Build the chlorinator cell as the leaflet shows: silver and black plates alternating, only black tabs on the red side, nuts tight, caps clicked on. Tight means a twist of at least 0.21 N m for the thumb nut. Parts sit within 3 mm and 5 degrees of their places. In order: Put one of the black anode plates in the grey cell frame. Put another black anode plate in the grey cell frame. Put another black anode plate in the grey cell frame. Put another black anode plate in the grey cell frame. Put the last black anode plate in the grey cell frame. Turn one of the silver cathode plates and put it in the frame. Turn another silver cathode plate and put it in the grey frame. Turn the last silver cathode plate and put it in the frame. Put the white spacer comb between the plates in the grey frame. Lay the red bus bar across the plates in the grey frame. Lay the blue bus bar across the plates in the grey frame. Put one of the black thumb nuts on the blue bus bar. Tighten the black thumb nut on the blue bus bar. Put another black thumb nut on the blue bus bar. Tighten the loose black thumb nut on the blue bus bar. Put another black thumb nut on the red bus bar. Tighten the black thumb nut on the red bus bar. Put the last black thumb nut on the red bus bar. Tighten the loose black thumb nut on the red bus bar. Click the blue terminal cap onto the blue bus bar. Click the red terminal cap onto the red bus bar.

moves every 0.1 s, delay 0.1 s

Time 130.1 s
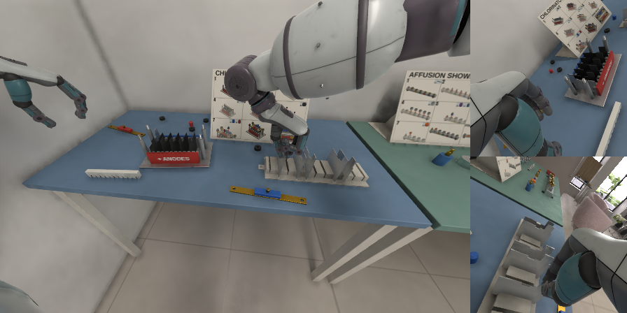C540 R538573343506600498594493468000t521550652i525565655m509554589e589482286 L372548356500600500440500420050t522477653i530407654m506407654e335575263

R500493501m500500496
R499489501m500500496
R499486500
R499482500t505530486i506468484m500500496
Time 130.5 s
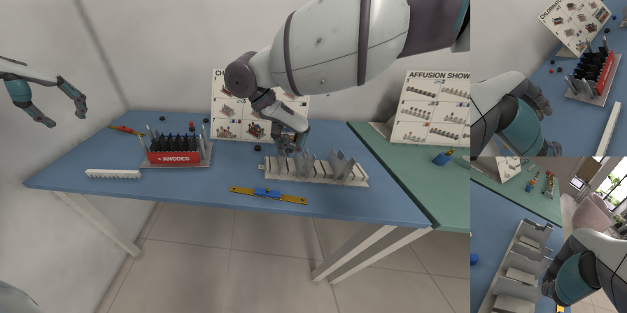C540 R538571343506600498594493468000t521551652i525566655m509554584e589481286 L372548356500600500440500420050t522477653i530407654m506407654e335575263

R500478499e498487493
R500470500
R500462500m500502498
R500458500
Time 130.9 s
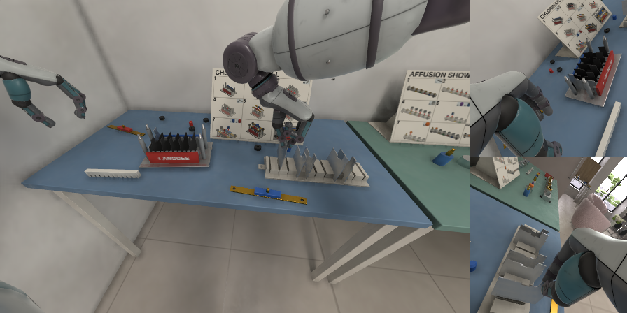C540 R538561343506600498594493468000t521551652i525566655m509554580e588476283 L372547356500600500440500420050t522477653i530407654m506407654e335574263

R499460500499498500500e496481490
R491467503500492500500
R482475505500486499500
R477486506500483499500
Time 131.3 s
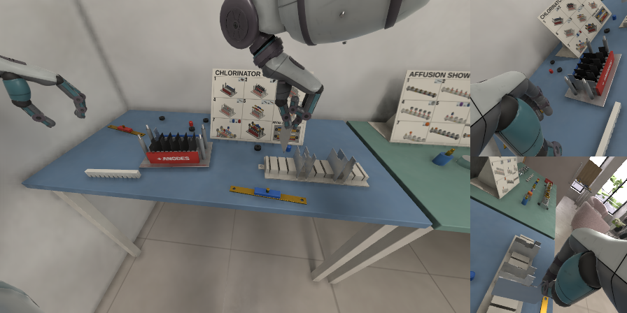C540 R536545344506600498596494472000t521551652i525566655m509556579e587469279 L372547356500600500440500420050t522477653i530407654m506407654e335574263

R476494507500482499500
R477499507501481500500
R478499507501480500500e492496501
R478498506501481500500
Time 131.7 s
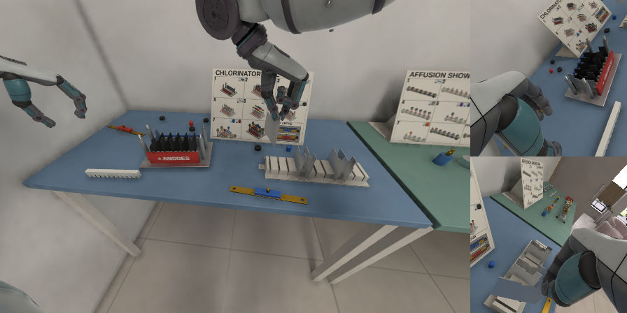C540 R527541347508600500600492497000t521551652i525566655m509556579e583467279 L372547356500600500440500420050t522477653i530407654m506407654e336574263

R477498506501481500500
R477499507501481500500
R478500508501481500500
R478500508501481500500e496498500
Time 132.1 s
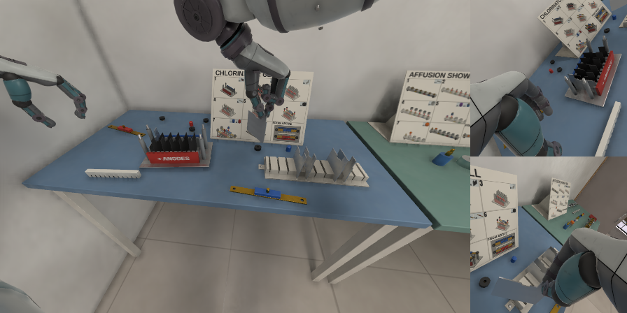C540 R518541350508600502597492525000t521551652i525566655m509556579e580466280 L372547356500600500440500420050t522477653i530407654m506407654e335575263

R478499508501481501500
R477498507501481501500
R477499507501481501500
R478500507501480500500e504510506
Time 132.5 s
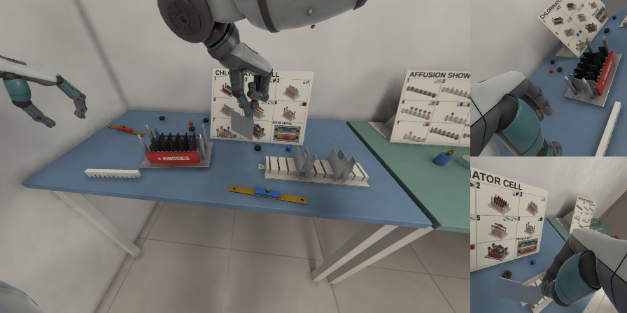C540 R508541353507600505586492550000t521551652i525566655m509556579e578466281 L372547356500600500440500420050t522477653i530407654m506407654e335574263

R478499508501481500500e508518509
R479499508501481501500
R479500508501481501500
R479499507501481501500e508515506
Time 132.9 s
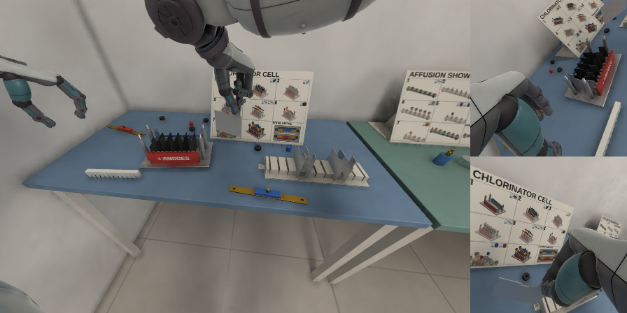C540 R499540356506600507570491571000t521551652i525566655m509556579e579471284 L372547356500600500440500420050t522477653i530407654m506407654e335574263

R478499506501481501500e510523510
R479500508501481501500
R479499509501481501500
R479499508501481501500
